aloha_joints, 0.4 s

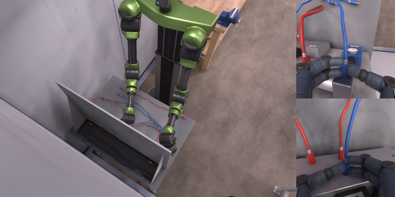R joints -28 25 60 -27 -89 -62, 576 21 950, 13 25 -96, -9 97 24, 4, tips 0 -9 126, 12 11 130, -12 12 132. L joints 14 21 90 -23 -98 -113, 576 355 1086, 5 -26 -96, 8 96 -26, 3, tips 0 9 126, 12 -10 130, -12 -12 131. Torso joints 828. Base. Camera 901 475 2692, -34 -25 -91, -54 84 -3
[0.249, 0.360, 1.569, -0.400, -1.715, -1.970, 0.03, 0.000, 0.009, 0.126, 0.012, -0.010, 0.130, -0.012, -0.012, 0.131, -0.497, 0.436, 1.046, -0.467, -1.558, -1.074, 0.03, 0.000, -0.009, 0.126, 0.012, 0.011, 0.130, -0.012, 0.012, 0.132, 0.828, 0.000, 0.000, 0.000]

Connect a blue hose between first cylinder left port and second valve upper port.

[0.251, 0.339, 1.606, -0.399, -1.714, -1.972, 0.00, 0.000, -0.008, 0.113, 0.012, 0.006, 0.120, -0.012, 0.007, 0.119, -0.506, 0.405, 1.101, -0.471, -1.570, -1.064, 0.00, 0.000, 0.008, 0.113, 0.012, -0.006, 0.119, -0.012, -0.006, 0.119, 0.828, 0.001, 0.000, -0.002]
